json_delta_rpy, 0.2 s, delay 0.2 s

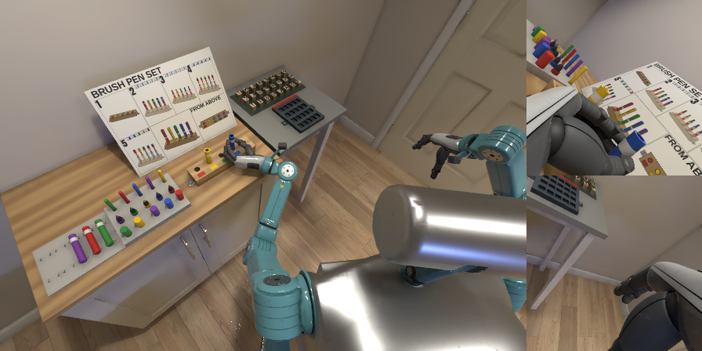R 484 -296 140, 0 0 -100, 100 0 0, 96, tips 15 -12 123, 21 106 124, 4 106 125. L 647 317 78, 90 44 1, 44 -90 0, 12, tips 15 -33 124, 21 -60 126, 4 -61 125. Base. Camera 53 309 742, 56 -11 -82, -10 -99 6

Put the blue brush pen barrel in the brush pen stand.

{"left": {"position": {"x": 0.0, "y": 0.0, "z": -0.8}, "grip": 0.00}}
